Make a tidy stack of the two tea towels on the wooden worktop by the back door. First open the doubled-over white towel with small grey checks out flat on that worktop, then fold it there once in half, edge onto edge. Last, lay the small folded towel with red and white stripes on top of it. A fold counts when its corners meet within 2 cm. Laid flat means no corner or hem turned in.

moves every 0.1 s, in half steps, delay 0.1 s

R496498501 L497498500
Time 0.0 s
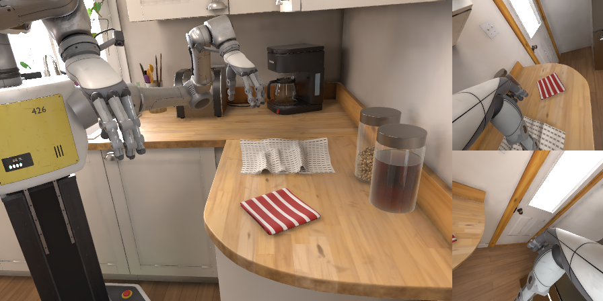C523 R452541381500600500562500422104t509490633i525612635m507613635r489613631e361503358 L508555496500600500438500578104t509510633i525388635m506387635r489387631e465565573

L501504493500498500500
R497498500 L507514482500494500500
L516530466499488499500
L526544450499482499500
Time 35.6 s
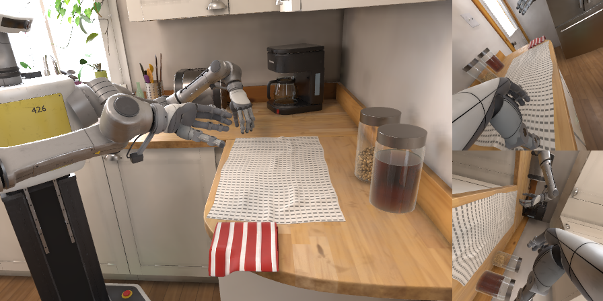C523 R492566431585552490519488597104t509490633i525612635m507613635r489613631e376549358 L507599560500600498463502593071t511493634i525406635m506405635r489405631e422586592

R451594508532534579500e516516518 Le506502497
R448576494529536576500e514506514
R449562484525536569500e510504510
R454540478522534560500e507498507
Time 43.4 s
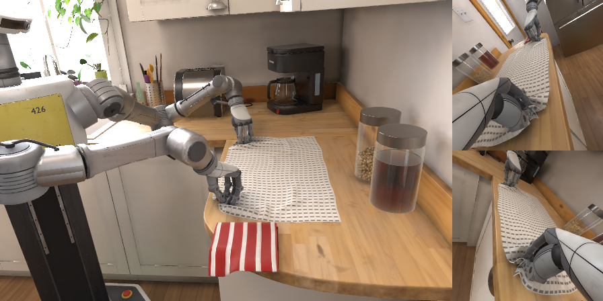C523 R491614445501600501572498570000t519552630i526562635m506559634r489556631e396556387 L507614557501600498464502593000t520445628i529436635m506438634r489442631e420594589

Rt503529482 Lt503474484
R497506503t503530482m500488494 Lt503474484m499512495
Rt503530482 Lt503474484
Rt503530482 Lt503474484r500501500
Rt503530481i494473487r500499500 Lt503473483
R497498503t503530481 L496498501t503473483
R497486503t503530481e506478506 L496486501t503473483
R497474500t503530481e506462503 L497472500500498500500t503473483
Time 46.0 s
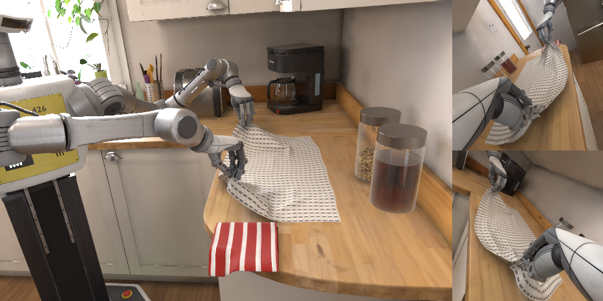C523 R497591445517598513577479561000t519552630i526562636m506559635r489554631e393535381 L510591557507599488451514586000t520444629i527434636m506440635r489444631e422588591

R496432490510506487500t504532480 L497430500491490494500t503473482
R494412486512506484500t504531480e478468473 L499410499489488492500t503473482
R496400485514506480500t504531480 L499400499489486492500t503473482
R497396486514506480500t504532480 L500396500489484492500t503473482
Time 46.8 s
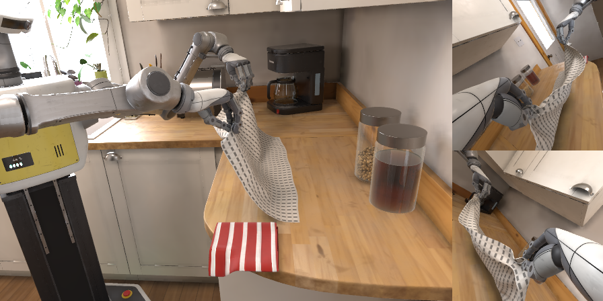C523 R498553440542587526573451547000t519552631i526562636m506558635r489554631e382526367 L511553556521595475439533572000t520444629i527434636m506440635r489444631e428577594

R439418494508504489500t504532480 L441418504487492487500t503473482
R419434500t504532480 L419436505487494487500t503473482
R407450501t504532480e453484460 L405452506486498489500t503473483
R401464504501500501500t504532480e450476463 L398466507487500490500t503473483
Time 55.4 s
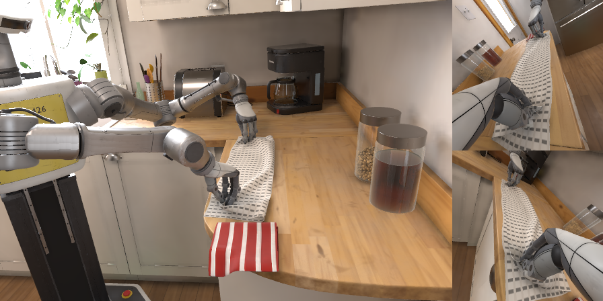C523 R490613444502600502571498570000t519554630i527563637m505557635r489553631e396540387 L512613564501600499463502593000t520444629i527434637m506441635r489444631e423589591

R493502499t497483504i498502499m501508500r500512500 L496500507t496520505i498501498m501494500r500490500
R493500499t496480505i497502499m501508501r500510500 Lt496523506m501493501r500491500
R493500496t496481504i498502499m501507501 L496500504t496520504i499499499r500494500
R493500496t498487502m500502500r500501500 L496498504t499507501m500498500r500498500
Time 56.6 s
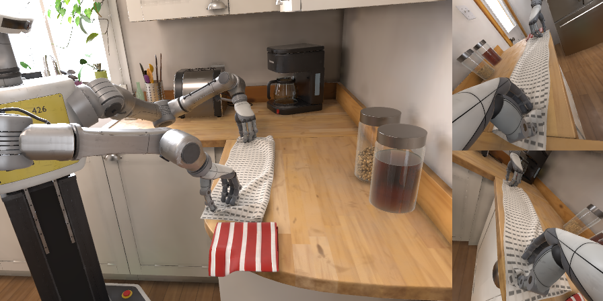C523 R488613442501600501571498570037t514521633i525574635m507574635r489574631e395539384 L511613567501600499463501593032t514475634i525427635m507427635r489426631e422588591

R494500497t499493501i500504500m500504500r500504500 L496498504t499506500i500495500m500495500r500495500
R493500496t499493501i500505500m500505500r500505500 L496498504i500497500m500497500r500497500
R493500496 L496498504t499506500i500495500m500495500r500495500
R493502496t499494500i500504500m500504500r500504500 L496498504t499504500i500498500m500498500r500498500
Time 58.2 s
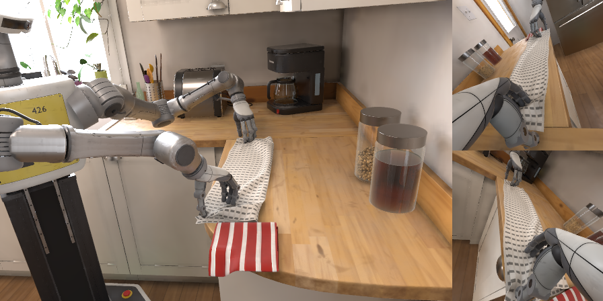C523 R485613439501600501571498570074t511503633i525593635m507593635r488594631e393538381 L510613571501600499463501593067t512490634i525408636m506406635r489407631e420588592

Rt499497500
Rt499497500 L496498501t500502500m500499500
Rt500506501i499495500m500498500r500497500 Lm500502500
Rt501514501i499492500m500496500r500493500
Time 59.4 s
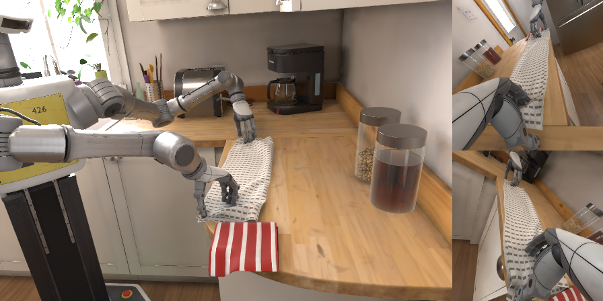C523 R485613439501600501571498570074t511504633i525595635m507594635r488595631e393538380 L510613571501600499463501593072t511493634i525406636m506405635r489405631e420588592

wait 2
Rt500500501m500501500
L497496500t500498500i500502500m500503500r500503500
Rt500501500 L497490500t501495500i500505500m500506500r500506500
Rt500502500 L499484499t501492500i500508500m500509500r500509500
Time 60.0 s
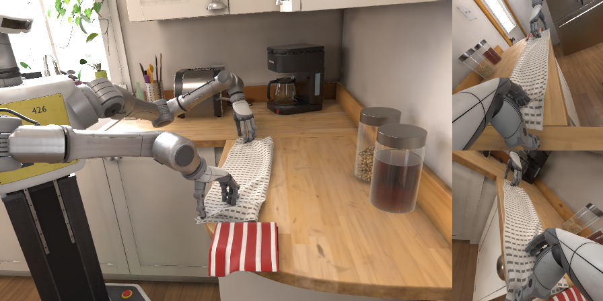C523 R485613439501600501571498570075t511504634i525595635m507595635r488595631e393538380 L509612571501600499463501593065t512490634i525409636m506409635r489409631e420588592

Rt500502500 L498480493t502490500i500510500m500510500r500510500
Rt500503500 L497482489t502489500i500511500m500511500r500506500
Rt501504500 L497488480i500505500m500505500r500505500
L497494475t500497500i500504500m500504500r500504500
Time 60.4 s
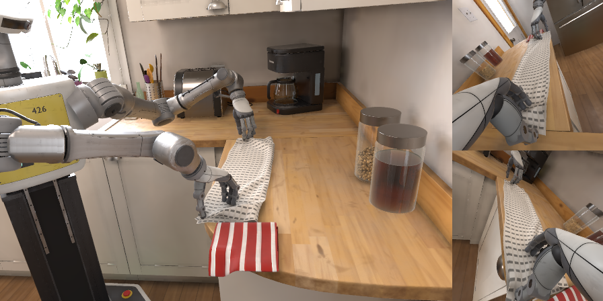C523 R485613439501600501571498570073t511505634i525595635m507595635r488595631e393538380 L510609567501600499463501593043t514479634i525420636m506420636r489418631e421587593

L498496473t500501500m500501500r500504500
Rt500503501 L498498476t500494499i500506499m500503499r500506500
L498502482t500499500i500501500m500501500r500501500
L497508489i500499500m501500500r500499500
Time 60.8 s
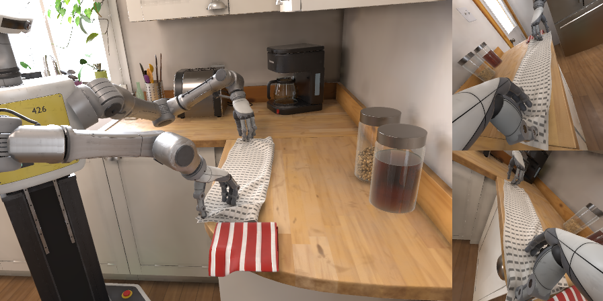C523 R485613439501600501571498570073t511506634i525595635m507595635r488595631e393538380 L510610563501600499463501593037t514476634i525424635m506422635r489423631e421588592

Rt501503500 L497510494t500501500m500499500
L499510499
Rt501504500 L497508500
L497508500
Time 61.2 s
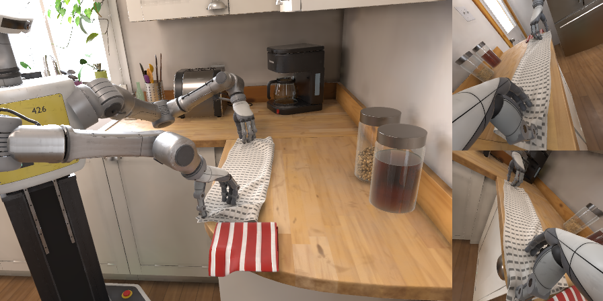C523 R485613439501600501571498570072t511507634i525595635m507595635r488595631e393538380 L510612562501600499463501593039t514477634i525421635m506421635r489421631e421589591

L497506500
hold
L497500500
Lt500503500i500498500m500498500r500498500
Rt500502500 L497498503
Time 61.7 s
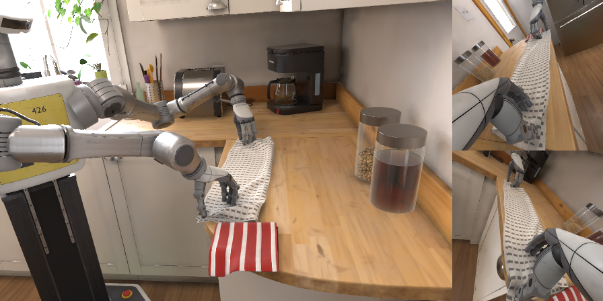C523 R485613439501600501571498570071t512508634i525595635m507595635r488595631e393538380 L510613562501600499463501593041t514478634i525420635m506420635r489420631e421590591

L496498504i500498500m500498500r500498500
R496500501 L494498506t499504500i500497500m500497500r500497500
L496498504
L496498504t499505500i500496500m500496500r500496500
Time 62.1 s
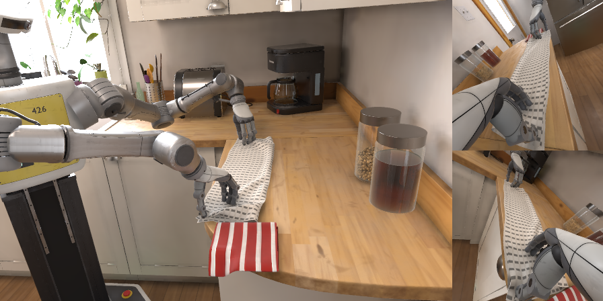C523 R485613439501600501571498570071t512508634i525595635m507595635r488595631e393538380 L509613563501600499463501593047t513481634i525418635m506417635r489417631e420589591

R497500500 L496498504i500498500m500498500r500498500
L496498504t499506500i500496500m500496500r500496500
L496498504i500498500m500498500r500498500
L496498504t499507500i500495500m500496500r500495500
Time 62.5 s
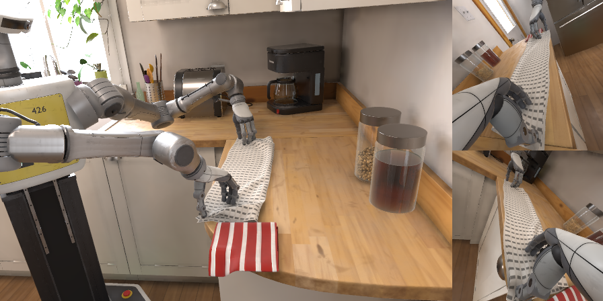C523 R485613439501600501571498570071t512508634i525595635m507595635r488595631e392538380 L509613564501600499463501593056t513486634i525414635m506413635r489413631e420589592

L496498504t499504500
Rt500501500
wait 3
R497502500 L499500501t500501501
R497504500 L499504501
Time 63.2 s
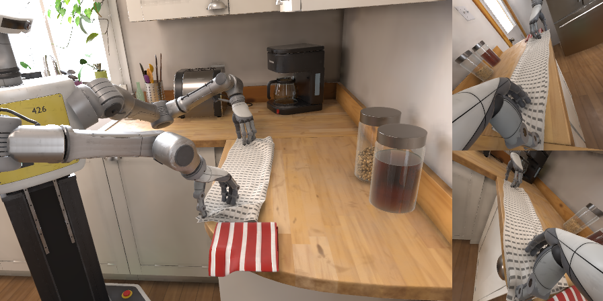C523 R485613439501600501571498570071t512508634i525595635m507595635r488595631e392538380 L509613565501600499463501593062t512488634i525410635m506411635r489410631e420589592

L497504500
R501504501 L499504501t500501500
R516504504500498500500 L502504507497498500500t500502500
R528504505500496500500t500501500 L504504513497496500500t500497500i500503500m500501500r500503500
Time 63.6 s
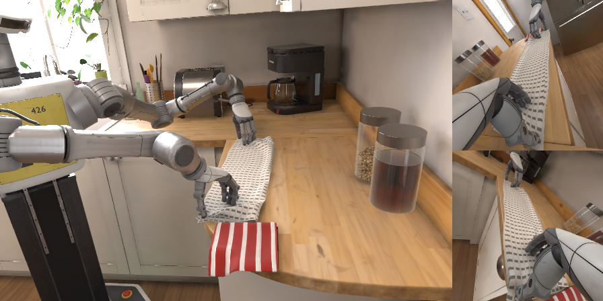C523 R486613439501600501571499570072t511507634i525595635m507595635r488595631e394539382 L509613565501600499463501593061t512488634i525410635m506411635r489410631e420589592

R538504507501494499500t500501500 L507504515499494499500t500493499i500506500m500503500r500506500
R540504508501494499500t500502500 L507502515500494500500t500493499r500506500
R535504507500494497500 L506502514499496501500t500496500i500504500m500504500r500506500
R528502505 L504502510497496500500t500498500i500503500m500504500r500505500
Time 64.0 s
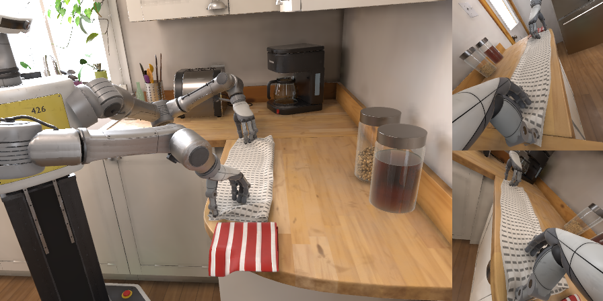C523 R494613441501600501568499573073t511505634i525595635m507594635r488595631e398546391 L511614568500600499459501591050t513481634i525415636m506414635r489417631e421589592

R514502503501498499500t501504500 Lr500505500
R501504501501498499500 L499502501i500502500m500503500r500504500
Li500502500r500503500
Rt501504501 Lm500502500r500503500
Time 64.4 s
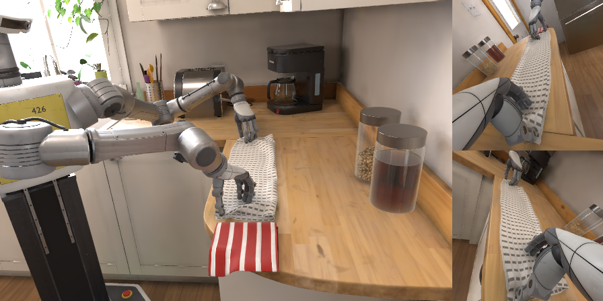C523 R496613441501600501567499574073t511506633i525595635m507595635r488595631e399547394 L511613569501600498458502591046t514480634i525418636m506418635r489422631e420589592

hold
R499500501 L499498501m500501500
R499488501t501504501 L499486501i500501500r500501500
R497474500 L499472499m500501500
R493460496t500501500 L496460493i500499500m500499500r500497500
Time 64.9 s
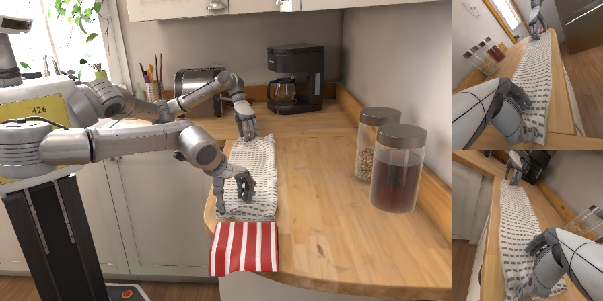C523 R497610441501600501567499574069t512510635i525595635m507595635r488595631e399546393 L512610568501600498458502591045t514480634i525419636m506420635r489424631e421588592

R490454493t500498499 L494454492t499504500i500495500m500495500r500490500
R489458492e497474494 L494458492t499507500i500492500m500492500r500487500
R491468494 L496468493t499507500i500493500m500493500r500489500
Rt500499500 L497482497
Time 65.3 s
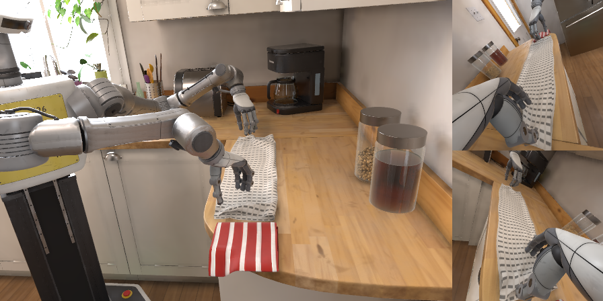C523 R495603440502600501567498574071t512508634i525595635m507595635r488595631e397540390 L511603567501600498458502591058t513486634i525412636m506412635r489412631e422584593

R497494500 Lm500498500r500498500
hold
hold
hold
R484490490 L499496496
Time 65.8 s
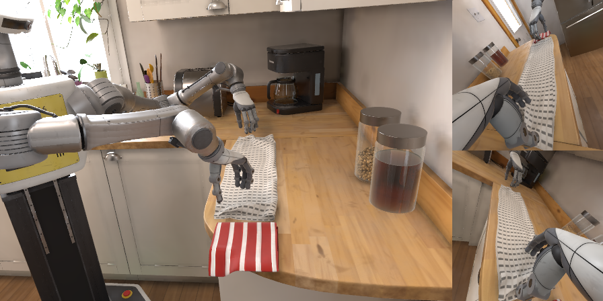C523 R495602439501600501567498574071t512507634i525595635m507595635r488595631e397540390 L511602567501600498458502591061t512488634i525411636m506410635r489410631e422584593

R471478478501502499500 L501494490500498500500
R457466461501504499500 L501488482500496500500
R444456446501504499500e455456431 L501484476499496499500
R435448440503504500500 L502484475500496497500
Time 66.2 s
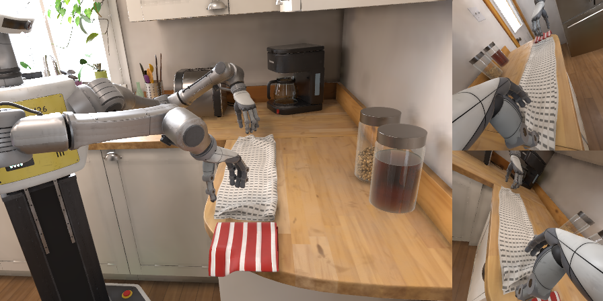C523 R488596431503600502569497573071t512507634i525595635m507595635r488595631e390533377 L512600563501600498456502590061t512488634i525411636m506410635r489410631e423584593

R434446439503506500500 L505484474499494499500
R435446437501506499500 L505484474499494499500
R434448436500504500500e435464440 L504486473500494500500t500501500i500499500m500499500r500499500
R433450435501504501500e437466447 L502486472499494499500t499505500i500495500m500495500r500495500
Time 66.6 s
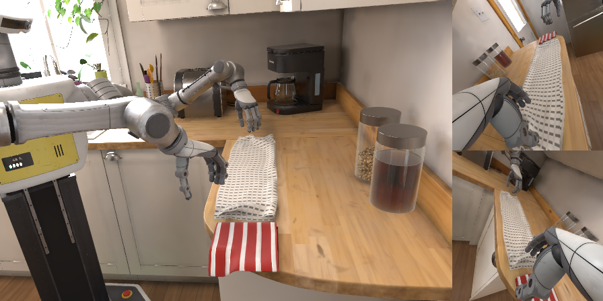C523 R474584418504600503571495570071t512507634i525595635m507595635r488595631e376524361 L514597557501600498452503588061t512488634i525410636m506410635r489410631e425583593

R433450432501504501500e433474449 L504486470499494499500t499508500i500492500m500492500r500492500
R435454429501504501500e431480453 L502486466499494499500t499508500i500492500m500492500r500493500
R437456427501504501500e430482457 L502486460499494499500
R438458426501504501500e432486461 L502488460499492499500
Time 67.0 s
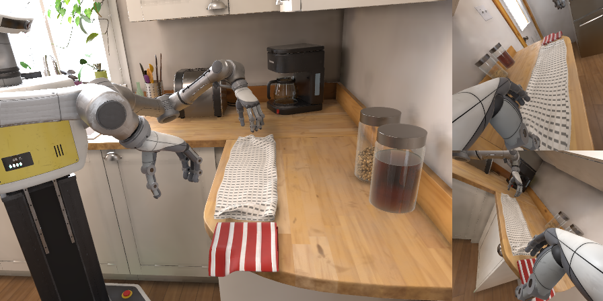C523 R462576404505600503573494568071t512507634i525595635m507595635r488595631e359518350 L515595551502600497449504586077t511496634i525402636m506402635r489402632e427583592

R437458425500504503500e429488464 L499490460499492499500r500499500
R437460425500504503500e430490469 L499490460499492499500
R437460425500504500500e432490473 L499490460497492497500
R437460425500504500500 L501490459497494497500
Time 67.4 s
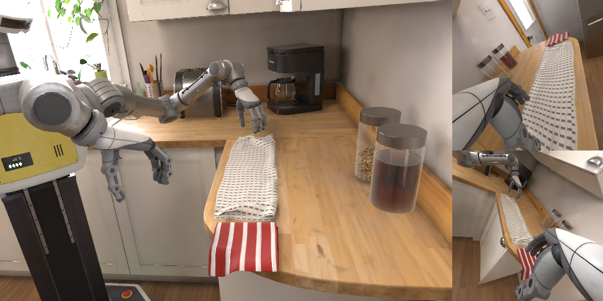C523 R449567388505600504576494565071t512507634i525595635m507595635r488595631e343515342 L516593542503600496443505582080t511497634i525401636m506401635r489401632e429584591

R438460426500504503500 L501490459499494499500
R441460429500504503500 L501490462499494499500
R445464436e446492489 L499492466499494499500
R457472450500502500500 L500494475499494499500
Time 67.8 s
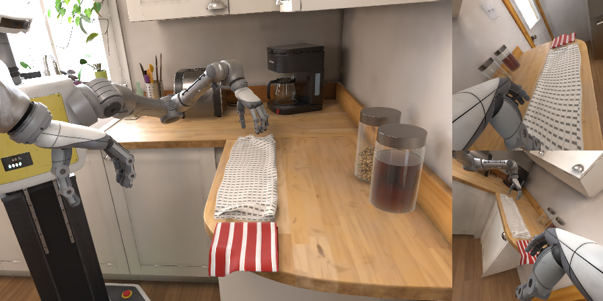C523 R436559372505600504578494563071t512507634i525595635m507595635r488595631e328514338 L517591533504600495440506580080t511497634i525401636m506401635r489401632e432584590

R471480466 L498494484
R484490485 L498496493
hold
L497498500
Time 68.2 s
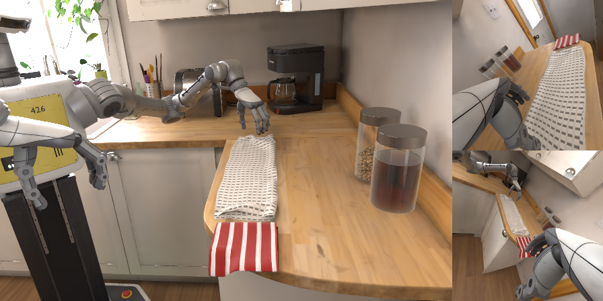C523 R431556366505600504578494562071t512507634i525595635m507595635r488595631e324514338 L517591530505600495438507578080t511497634i525401636m506401635r489401632e433584589

hold
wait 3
L496498501
hold
hold
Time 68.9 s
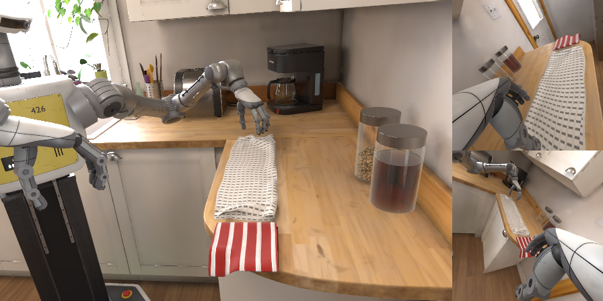C523 R431556366505600503578494562071t512507634i525595635m507595635r488595631e325514338 L517591530505600495438507578080t511497634i525401636m506401635r489401632e433584589

hold
R497494500 L497492500
R497484500e504484501 L497482500e503484500
R497468500e504466501 L497468500e501468499
R494454500e503456500 L496454501e503456500
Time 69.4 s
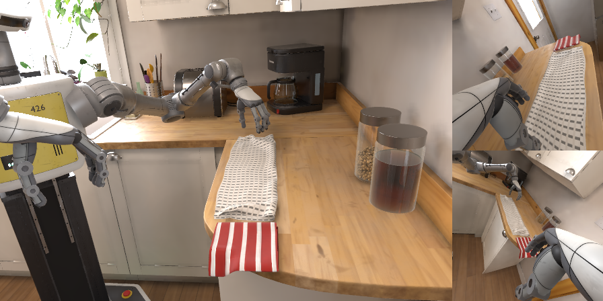C523 R432551366505600503578494562071t512507634i525595635m507595635r488595631e325510338 L517586530505600495438507578080t511497634i525401636m506401635r489401632e433580589

R494446500e504456501 L496444501e506452500
R496448501e506458503 L497446500e507454498
R497456500e506460500 L497456500e504458499
R497460500e506460500 L497460500e501460499
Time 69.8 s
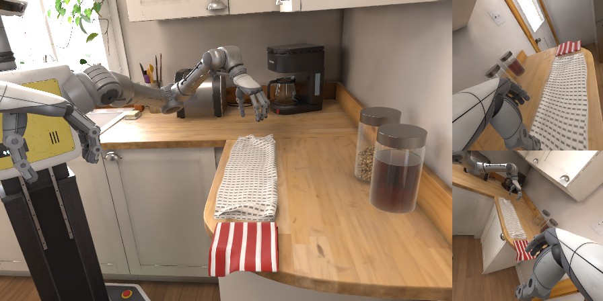C523 R431541366505600503578494562071t512507634i525595635m507595635r488595631e325500338 L516576530505600495438507578080t511497634i525401636m506401635r489401632e433570589

R497460500e506460500 L497458500e501460499
R496458501e506460500 L497456500e503458500
R496458501e506462500 L497458500e503460500
R496468501e504466499 L497468500e500466497
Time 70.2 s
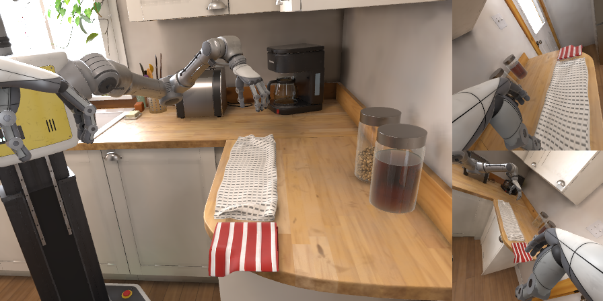C523 R431533366504600503578494562071t512507634i525595635m507595635r488595631e325491338 L517568530505600495438507578080t511497634i525401636m506401635r489401632e433561589

R497484500e504478499 L497484500e499478499
Re504494499
hold
hold
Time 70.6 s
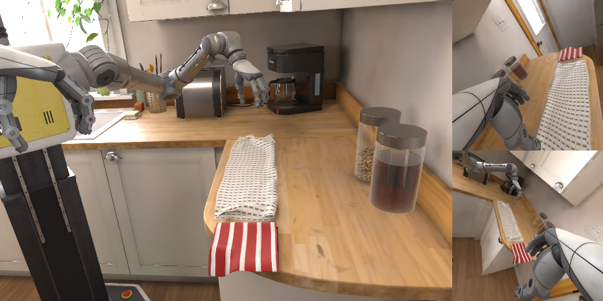C523 R432531366504600503578494562071t512507634i525595635m507595635r488595631e325489338 L517566530505600495438507578080t511497634i525401636m506401635r489401632e432559589

L496496501
Lt500501500i500499500m500499500r500499500
L494502486500496500500t500503500i500497500m500497500r500497500
L491508469500490500500r500497500
L488518444500484500500
